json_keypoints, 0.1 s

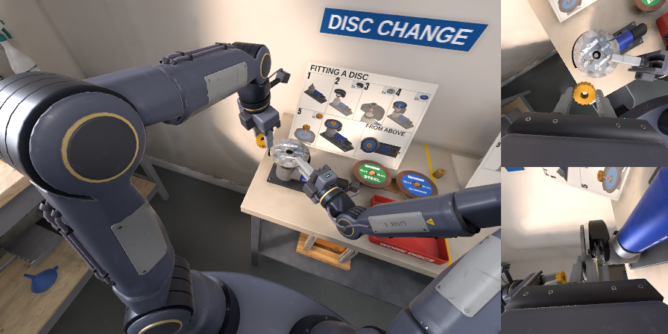R 491 0 130, 70 72 0, 0 0 -100, 6. L 474 112 217, 17 -14 -98, -63 -77 0, 43. Camera 46 22 624, 61 18 -77, 29 -96 0
{"right": {"points": [407.7, -86.4, 130.8, 491.2, -0.2, 143.3, 491.1, -0.3, 117.6]}, "left": {"points": [453.3, 128.1, 334.5, 453.7, 87.5, 217.3, 493.4, 136.0, 217.4]}}

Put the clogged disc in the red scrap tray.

{"right": {"points": [407.8, -87.0, 135.2, 491.3, -0.8, 145.5, 491.3, -0.8, 125.5]}, "left": {"points": [453.4, 128.2, 334.5, 457.3, 91.8, 217.3, 490.1, 131.8, 217.4]}}
